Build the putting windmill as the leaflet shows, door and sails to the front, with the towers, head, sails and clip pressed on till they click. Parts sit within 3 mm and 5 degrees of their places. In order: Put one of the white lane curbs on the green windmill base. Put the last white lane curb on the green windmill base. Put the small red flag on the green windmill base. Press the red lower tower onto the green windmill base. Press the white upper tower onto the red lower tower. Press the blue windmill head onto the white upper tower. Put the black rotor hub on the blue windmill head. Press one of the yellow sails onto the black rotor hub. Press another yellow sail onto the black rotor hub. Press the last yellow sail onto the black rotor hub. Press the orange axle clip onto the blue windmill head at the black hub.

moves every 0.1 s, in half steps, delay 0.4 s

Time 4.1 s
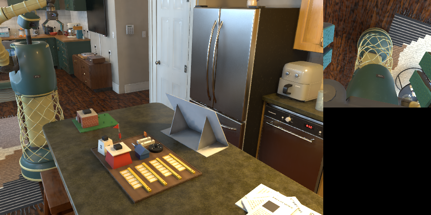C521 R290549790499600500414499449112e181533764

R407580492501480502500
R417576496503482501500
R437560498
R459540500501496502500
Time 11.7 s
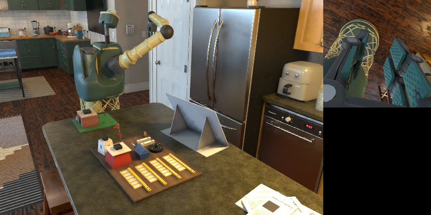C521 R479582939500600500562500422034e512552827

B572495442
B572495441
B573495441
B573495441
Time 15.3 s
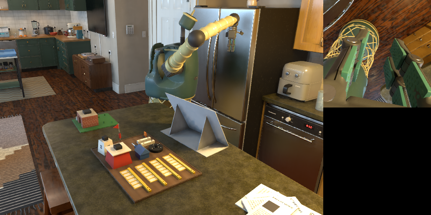C521 R640582796500600500462500407034e558552712

B570497446
R497498499 B571497447
B571497446
B571497446
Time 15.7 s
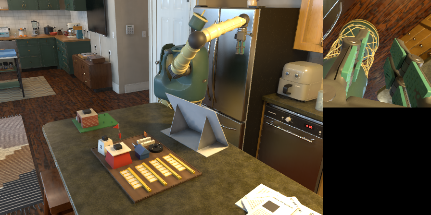C521 R650582760499600500448500415034e555552689

R498500501 B570497447
B569497447
B566497449
B563497452
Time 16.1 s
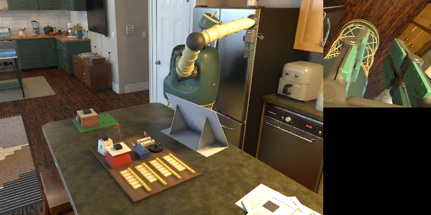C521 R654582728499600500436500423034e551552673

B560497455
B556497458
B551498462
B546498466
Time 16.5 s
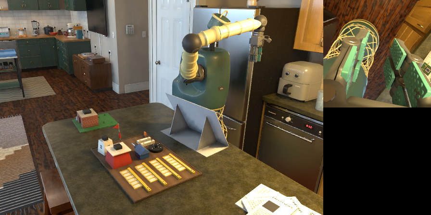C521 R653582688499600500424500435034e541552651

B541498469
B535499474
B529499480
B523499484
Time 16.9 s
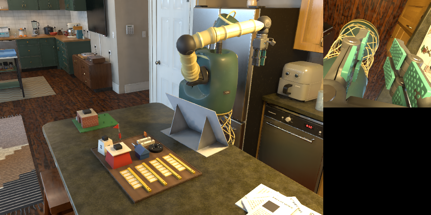C521 R649582664500600500417500444034e534552641

R503498505 B516499489
B510499493
R502498503
B500499492
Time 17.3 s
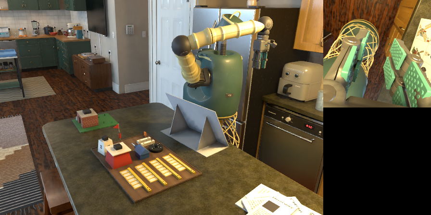C521 R643582646500600500413500451034e527552632

R501500502 B499499483
B500499472
R496500500 B500499463
B499499455
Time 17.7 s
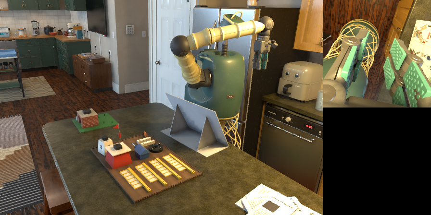C521 R642582640500600500412500453034e526552629

B499499448
R499498503 B500499440
B500499434
B499499429
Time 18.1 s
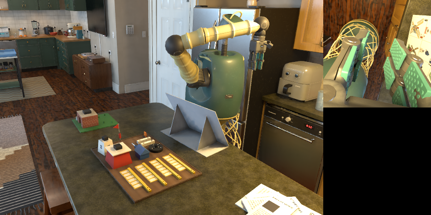C521 R634582638499600500408500460034e517552636

B499499424
B499499421
B499499419
R500500500 B500499417
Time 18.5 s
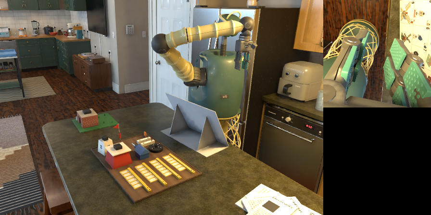C521 R612582637500600500403500476034e496552654

B500499418
B499499420
B499499422
B499499425
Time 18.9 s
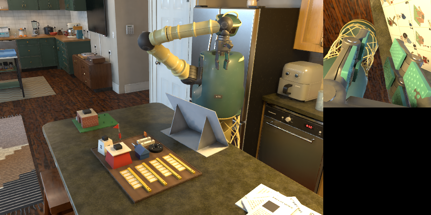C521 R583582640500600500400500499034e474552684

B499499431
B499499437
R503500498 B499499443
B498499451
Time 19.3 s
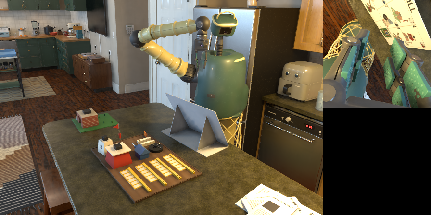C521 R551582652500600500403500526034e457552727

B498499459
B499499468
B500499478
R501500497 B499499488
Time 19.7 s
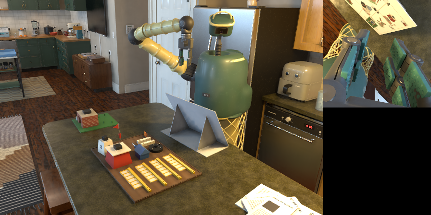C521 R534582663500600500409500541034e454552749

R504500495
hold
hold
R497500499
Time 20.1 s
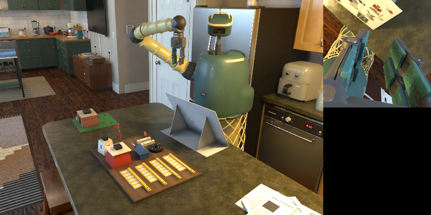C521 R524582672500600500414500550034e454552764

hold
hold
hold
R492516486 B500500500
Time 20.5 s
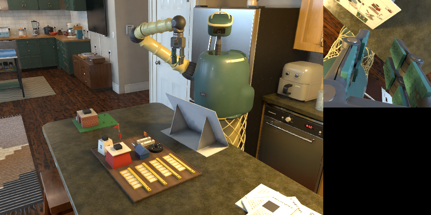C521 R525582672500600500414500551034e454552765

R480534472500502500500
R464562456500506500500
R455582443500510500500
R452594438500512500500
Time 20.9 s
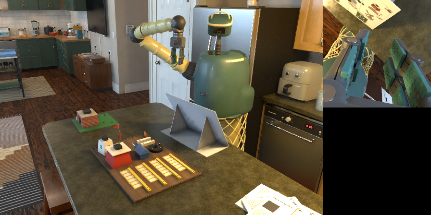C521 R524582672500600500414500551034e454552765

R451596433500516500500
R455596431498518501500
R457596430498518501500
R454600429498516501500
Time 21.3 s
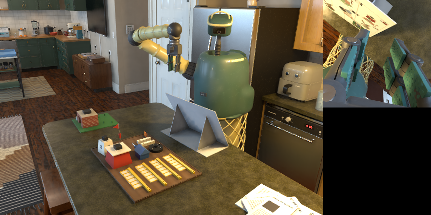C521 R517594663500600501416499554034e451558761

R449602428498518501500
R449602428498518501500
R450600427498518501500
R446600427498518501500
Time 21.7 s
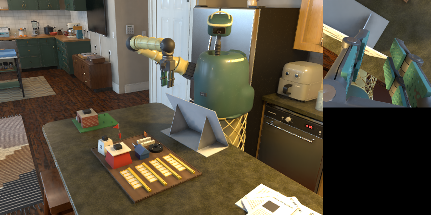C521 R507615649500600501423499564034e448567753

R442602429498518501500e495560455
R445602430497518502500
R449602430497516502500
R455592436498512501500
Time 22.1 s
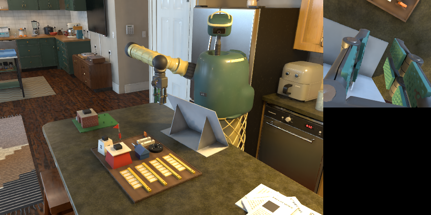C521 R496636634501600502432499574034e447577743

R463584445498508501500
R479568466
R492550486
R501526497
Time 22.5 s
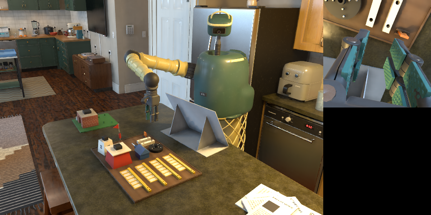C521 R484658619500600501442499582034e447589732

hold
hold
hold
hold
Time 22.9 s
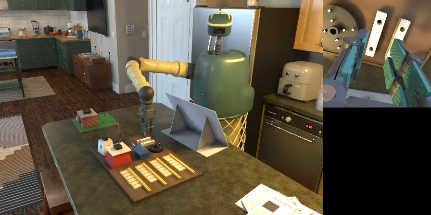C521 R479674611501600501445499584034e449597725

R501522497
R500548496
R501566493
R502564495500502500500
R504548495
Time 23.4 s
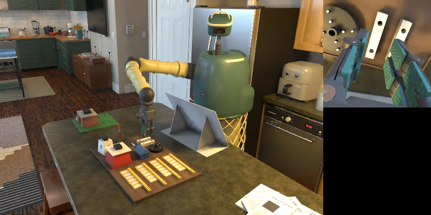C521 R479675611500600500445500584034e448598725

R505530497
hold
hold
R500500500
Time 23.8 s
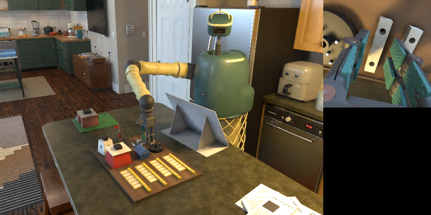C521 R479688610500600501446500584034e449605722

R500500500
R500500500500500500466
hold
hold
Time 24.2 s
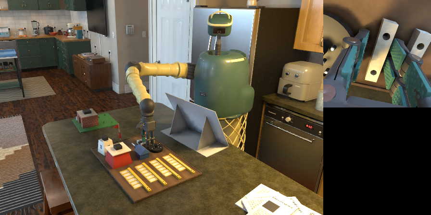C521 R480690609500600500446500584034e449606722

hold
R500496500
R501484497
R501470497
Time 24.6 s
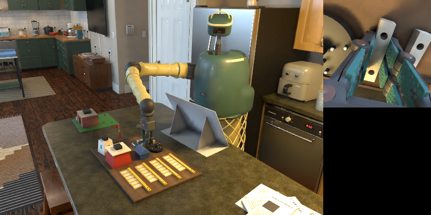C521 R480691609500600500446500584017e449606722

R502464499
R501466502
R501480502
hold
R500500500
